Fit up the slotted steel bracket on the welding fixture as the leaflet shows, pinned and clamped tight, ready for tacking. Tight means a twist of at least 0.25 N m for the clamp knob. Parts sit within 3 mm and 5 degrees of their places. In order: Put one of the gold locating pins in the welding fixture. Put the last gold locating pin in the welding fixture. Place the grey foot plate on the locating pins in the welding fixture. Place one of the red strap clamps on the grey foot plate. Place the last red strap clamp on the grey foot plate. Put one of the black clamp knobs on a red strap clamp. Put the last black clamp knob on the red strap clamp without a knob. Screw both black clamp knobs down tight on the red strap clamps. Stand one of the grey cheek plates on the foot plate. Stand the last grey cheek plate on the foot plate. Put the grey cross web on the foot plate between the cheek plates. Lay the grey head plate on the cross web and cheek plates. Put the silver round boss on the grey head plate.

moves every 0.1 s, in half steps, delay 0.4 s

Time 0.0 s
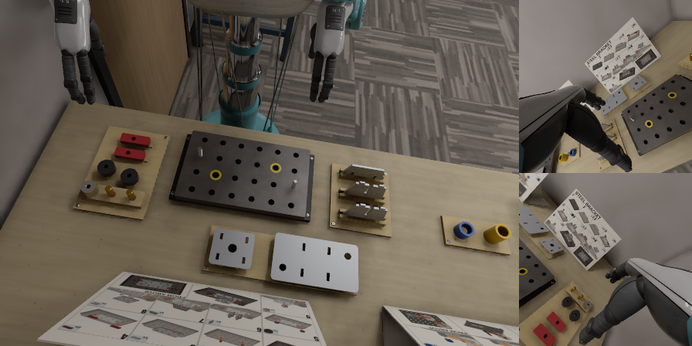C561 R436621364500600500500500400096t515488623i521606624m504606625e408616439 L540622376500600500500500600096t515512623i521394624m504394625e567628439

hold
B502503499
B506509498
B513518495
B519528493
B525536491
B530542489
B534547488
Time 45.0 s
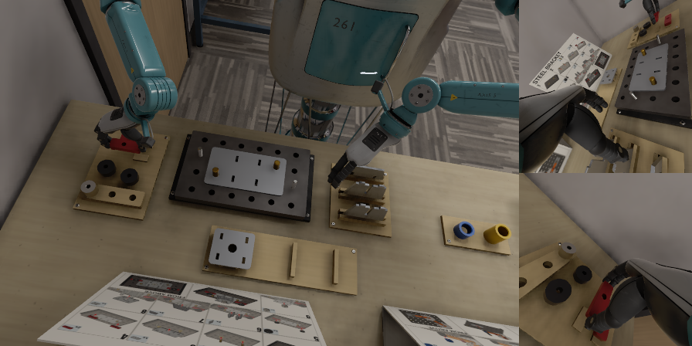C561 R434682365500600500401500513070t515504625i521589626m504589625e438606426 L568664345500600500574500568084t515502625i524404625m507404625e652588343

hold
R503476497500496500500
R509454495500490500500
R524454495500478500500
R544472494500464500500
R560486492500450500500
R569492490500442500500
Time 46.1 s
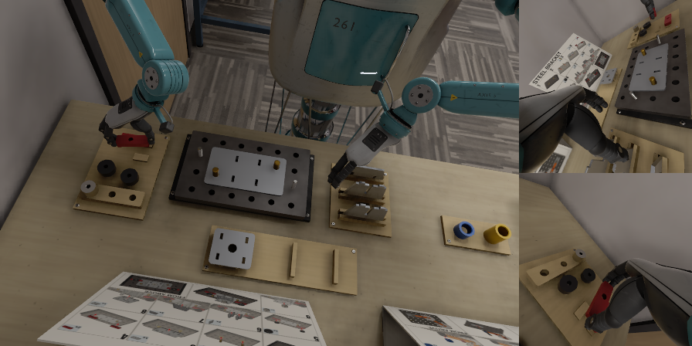C561 R442674364500600500401500488070t515504625i521589626m504589625e436601428 L568664345500600500574500568084t515502625i524404625m507404625e652588343

R579496487501438498500
R578496484498436499500
R574496483498436499500
R571498484500436500500
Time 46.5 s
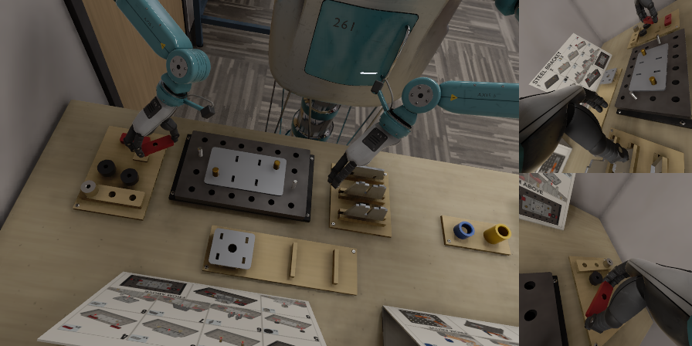C561 R458673361499600500416500445070t515504625i521589626m504589625e436600429 L568664345500600500574500568084t515502625i524404625m507404625e652588343

R573498485501436498500e501502487
R577498486501436498500
R577498486500438500500
R579502487500438500500
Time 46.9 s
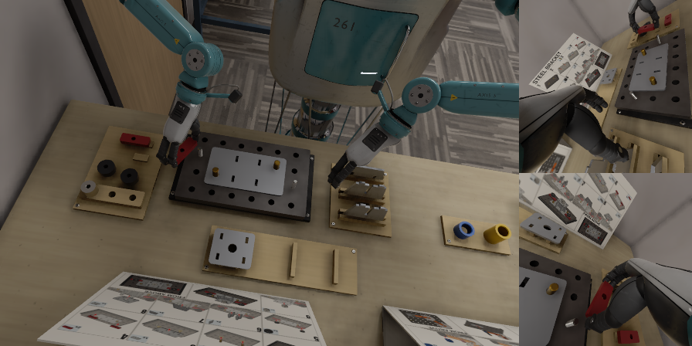C561 R474673358499600500449500414070t515504625i521589626m504589625e436602428 L568664345500600500574500568084t515502625i524404625m507404625e652588343

R577502486501436498500
R573502487501436498500
R570498488498436499500
R569496490498436499500
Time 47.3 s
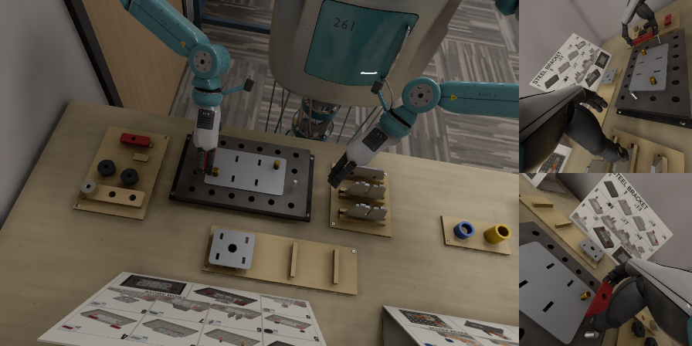C561 R490673355499600500493500400070t515504625i521589626m504589625e437605425 L568664345500600500574500568084t515502625i524404625m507404625e652588343

R569496490500436500500
R568498487500436500500
R571498484500436500500
R573498485500438500500
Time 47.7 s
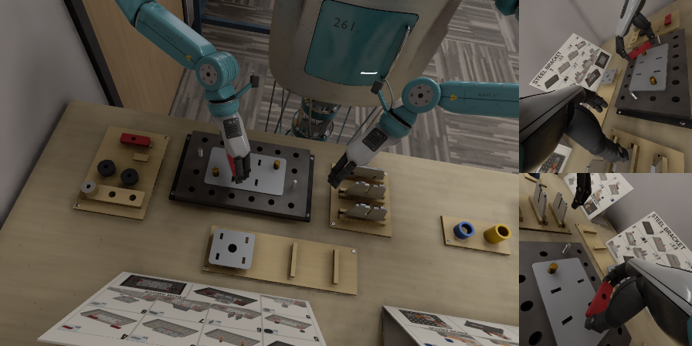C561 R505673352500600500539500408070t515504625i521589626m504589625e440610419 L568664345500600500574500568084t515502625i524404625m507404625e652588343

R573498487500438500500
R566500486500440500500
R557500487500448500500
R549502492501456498500
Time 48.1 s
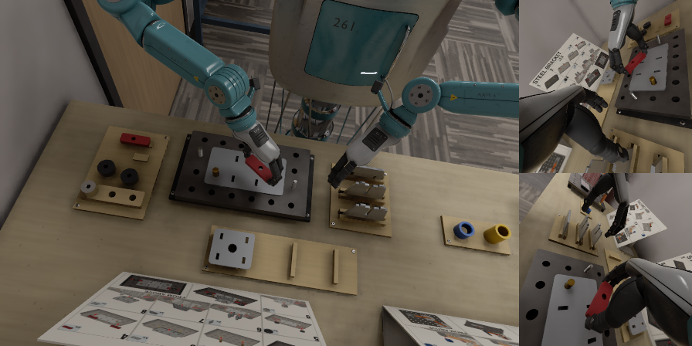C561 R520673349500600500576500435070t515504625i521589626m504589625e444614407 L568664345500600500574500568084t515502625i524404625m507404625e652588343

R534510497500470500500
R520516498498482499500e519504480
R509512499
R503504499500498500500
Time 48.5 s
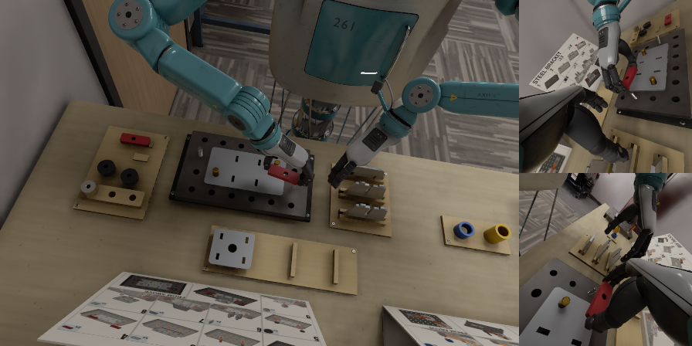C561 R534673346499600500596500471070t515504625i521589626m504589625e453617393 L568664345500600500574500568084t515502625i524404625m507404625e652588343

R503500499
hold
R500500500
hold
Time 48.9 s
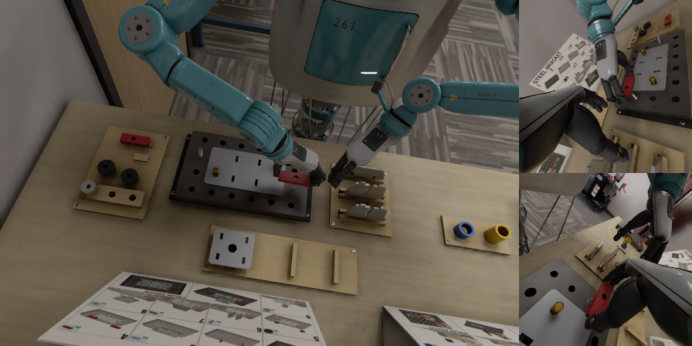C561 R539676346500600500599500487070t515504625i521589626m504589625e458618388 L568664345500600500574500568084t515502625i524404625m507404625e652587343

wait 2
R501506503499496497500
R500514504497494497500
R501512503
R501506503
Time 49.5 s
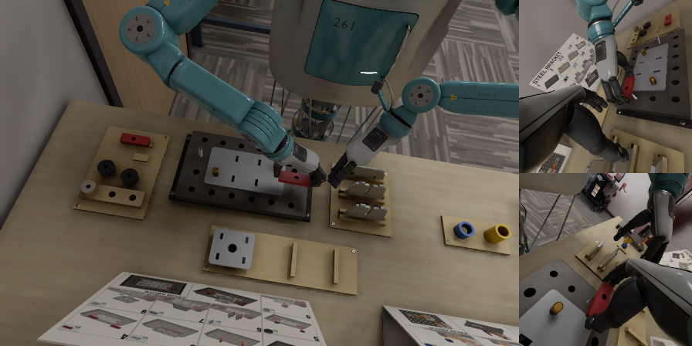C561 R539676346500600500599500487070t515504625i521589626m504589625e458618388 L568664345500600500574500568084t515502625i524404625m507404625e652587343

R501506503
R499514502
R499524502
R499532502
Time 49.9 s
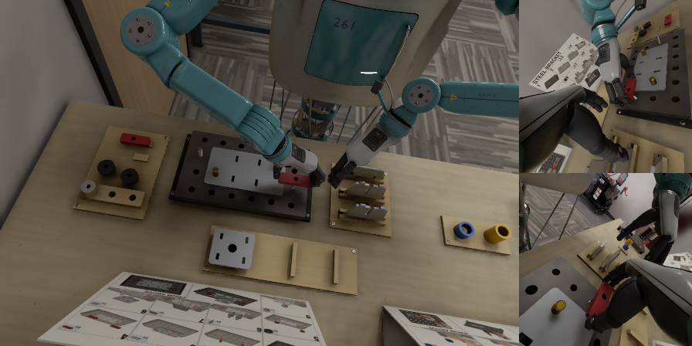C561 R539678346501600499599499489070t515504625i521589626m504589625e458619388 L568664345500600500574500568084t515502625i524404625m507404625e652587343

R500530500
R500524500
R500512500
R500504500
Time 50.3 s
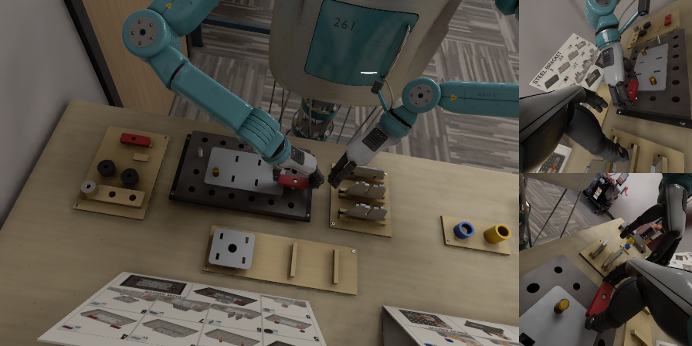C561 R540682346501600499599499490070t515504625i522589626m504589625e459620389 L568664345500600500574500568084t515502625i524404625m507404625e652587343

hold
hold
hold
Rt500515500i499491500m501494500
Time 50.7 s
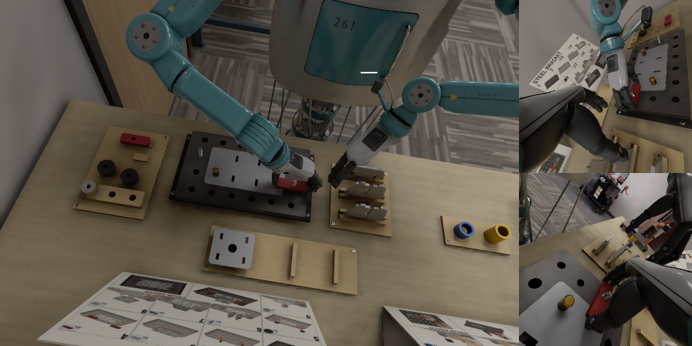C561 R540686346501600498599499489070t515504625i522589626m504589625e460622389 L568664345500600500574500568084t515502625i524404625m507404625e652587343

R500504500501500498500t501500500i500499500m500499500
Rt500499500i500501500m500501500
Rt500499500i500501500m500502500
R497504501t500498500i500502500m500502500
Rt500497500i500502500m500502500
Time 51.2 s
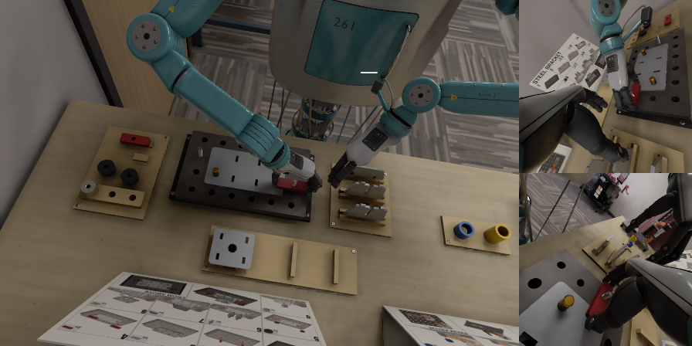C561 R540686346501600499599499489071t515504625i521589626m504590625e460622389 L568664345500600500574500568084t515502625i524404625m507404625e652588343

Rt500490500i500509500m500509500
Rt500488499m500509500
Rt500490498
Rt500494498
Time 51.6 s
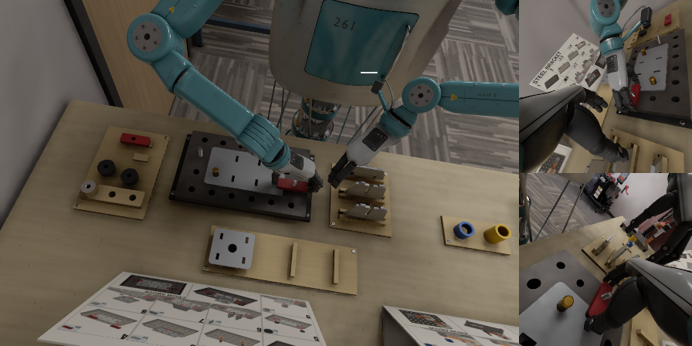C561 R540686346501600499599499489075t515502625i522592626m504592625e460622389 L568664345500600500574500568084t515502625i524404625m507404625e652588343

R500488500
R500462500t500499500
R491444501500504500500t500502501
R472444504500514500500t500504502
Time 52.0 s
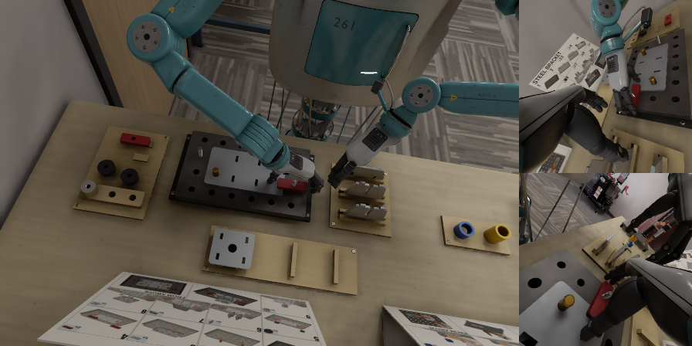C561 R540686346501600499599499489096t515490624i522601626m504601625e460623389 L568664345500600500574500568084t515502625i524404625m507404625e652588343

R447462513500528500500
R422482522501542498500t500503501
R400496532503552499500
R389496539502558501500t500501500
